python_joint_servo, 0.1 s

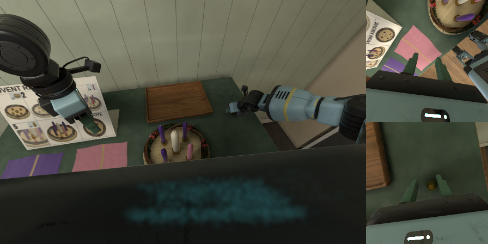R joints 80 47 -105 78 -123 35 -132, 577 -339 26, 50 5 -87, 9 -100 0, 46. L joints 128 54 -110 127 106 -83 15, 340 227 313, 0 0 -100, -82 -57 0, 44. Torso joints 511. Base. Head -6 54. Camera 93 -7 626, 58 -6 -81, -10 -99 0
right.servo_j([1.398, 0.823, -1.832, 1.368, -2.151, 0.618, -2.312])
right.gripper.move(0.046)
left.servo_j([2.232, 0.938, -1.922, 2.222, 1.845, -1.449, 0.256])
left.gripper.move(0.044)
torso.move(0.511)
base.move(0.000, 0.000, 0.000)
head.move(-0.101, 0.947)

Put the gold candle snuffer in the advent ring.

right.servo_j([1.390, 0.806, -1.833, 1.336, -2.140, 0.605, -2.326])
right.gripper.move(0.049)
